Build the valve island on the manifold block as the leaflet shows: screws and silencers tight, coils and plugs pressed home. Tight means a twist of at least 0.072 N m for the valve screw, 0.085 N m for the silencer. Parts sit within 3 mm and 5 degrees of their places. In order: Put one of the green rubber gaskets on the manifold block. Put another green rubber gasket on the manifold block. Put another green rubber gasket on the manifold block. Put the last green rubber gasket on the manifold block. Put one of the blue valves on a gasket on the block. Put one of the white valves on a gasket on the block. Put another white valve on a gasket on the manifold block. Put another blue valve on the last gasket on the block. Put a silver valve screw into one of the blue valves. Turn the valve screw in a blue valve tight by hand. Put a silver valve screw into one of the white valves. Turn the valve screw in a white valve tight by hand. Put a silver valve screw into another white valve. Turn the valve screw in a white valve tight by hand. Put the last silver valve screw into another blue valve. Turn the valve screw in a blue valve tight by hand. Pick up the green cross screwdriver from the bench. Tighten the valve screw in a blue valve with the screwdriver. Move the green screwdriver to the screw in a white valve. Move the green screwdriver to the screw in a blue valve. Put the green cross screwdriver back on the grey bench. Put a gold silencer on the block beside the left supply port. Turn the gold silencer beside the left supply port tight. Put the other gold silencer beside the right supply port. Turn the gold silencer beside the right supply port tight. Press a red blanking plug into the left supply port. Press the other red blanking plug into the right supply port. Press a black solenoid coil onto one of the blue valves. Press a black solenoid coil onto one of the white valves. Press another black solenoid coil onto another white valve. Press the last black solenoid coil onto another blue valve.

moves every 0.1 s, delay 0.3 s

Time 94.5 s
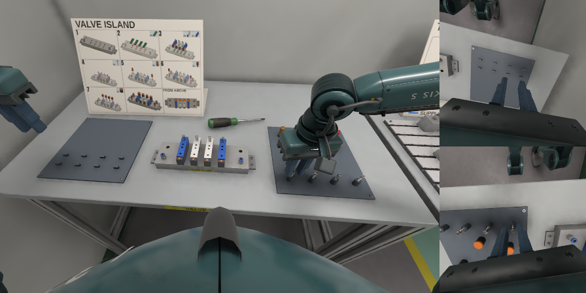C548 R548599317500600500401500490020e611515289 L399573326500600500400500507024e370532258 E500548

hold
hold
hold
hold
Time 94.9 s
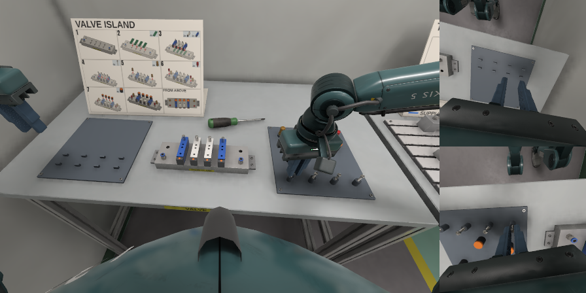C548 R548599317500600501400500490008e611515289 L399573326500600500400500507024e370532258 E500548

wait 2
R500490500
R499480500500499500500
R495470501500496500500
R488465502500493500500e493483498
R476468506500491500500e481481508
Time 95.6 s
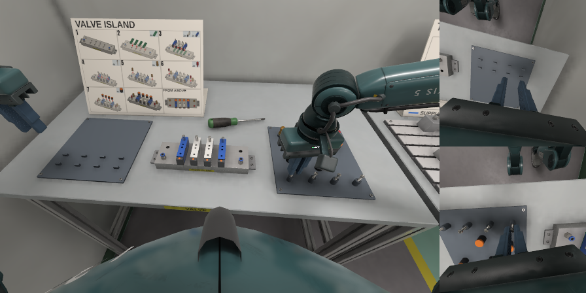C548 R548596317500600501401500490008e611515288 L399573326500600500400500507024e370532258 E500548

R464476509499490500500e470484518
R455485511499491500500e462489524
R453493511500492500500e460494524
R452498511501492501500e458497523
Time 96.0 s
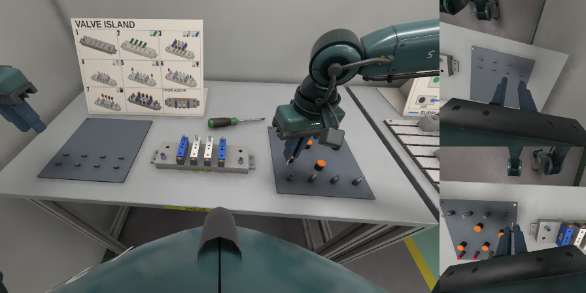C548 R540582319500600501402500479008e607508288 L399572327500600500400500507024e370532258 E500548

R452500511500493501500
R452500511500493501500
R452501511500492501500
R452501511500493501500
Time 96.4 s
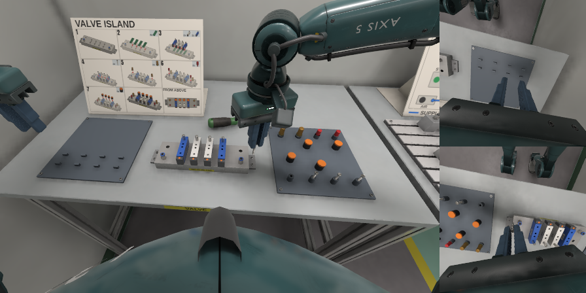C548 R520579324500600500406500467008e590505299 L399572327500600500400500507024e370532258 E500548

R452500512501493500500e453506510
R453501512501493500500e453505506
R453502511500494501500
R460505509500494501500
